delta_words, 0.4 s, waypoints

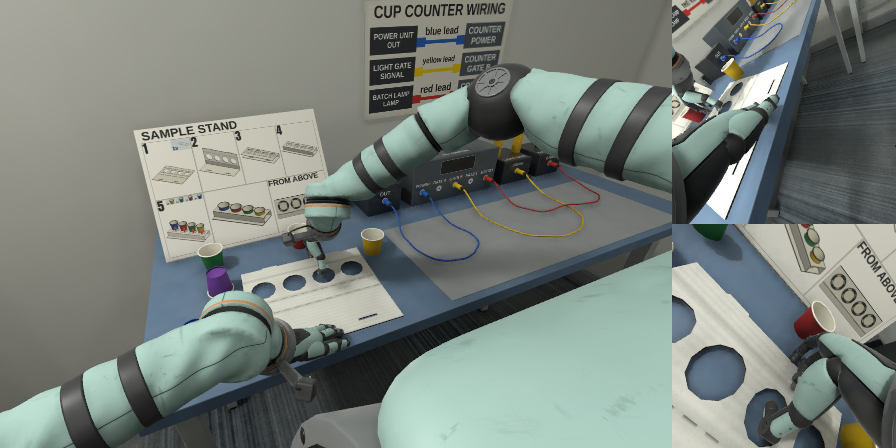R -59 440 560, 5 99 -13, -33 14 93, 34, tips 12 8 92, 13 73 93, 5 36 62. L -49 448 303, 9 99 -9, -40 -4 -91, 25, tips 47 -87 62, 22 -120 81, 4 -129 85. Base. Camera 444, -2 51 86, 100 4 0

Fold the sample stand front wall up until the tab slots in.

R left 1 down 1 away 1 tipaway 0 close 3t500500501i501494500m500500500 L left 1 down 5 near 1 tipnear 2 tipleft 1 close 15t500500500i500500500m499511511
